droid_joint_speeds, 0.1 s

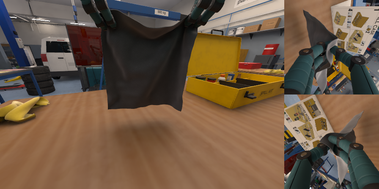R joints 99 68 -60 125 77 -82 -94, 473 -122 1159, 62 16 -77, -79 13 -60, 0, tips 0 -6 145, 12 1 146, -12 3 147. L joints 146 62 -116 123 87 -48 -84, 471 83 1156, 61 -17 -77, 79 13 60, 0, tips 0 6 146, 12 -4 147, -12 -5 148. Torso joints 484. Base. Head 0 22. Camera 201 0 1078, 93 0 -37, 0 -100 0

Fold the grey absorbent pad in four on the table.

[-0.19, 0.24, 0.03, 0.08, 0.16, 0.14, -0.18, 1.00, 0.000, 0.000, 0.000, 0.000, 0.000, 0.000, 0.000, 0.000, 0.000, -0.11, -0.19, 0.07, -0.04, 0.12, 0.02, 0.04, 1.00, 0.000, 0.000, 0.000, 0.000, 0.000, 0.000, 0.000, 0.000, 0.000, 0.000, 0.000, 0.000, 0.00, 0.00, 0.00]
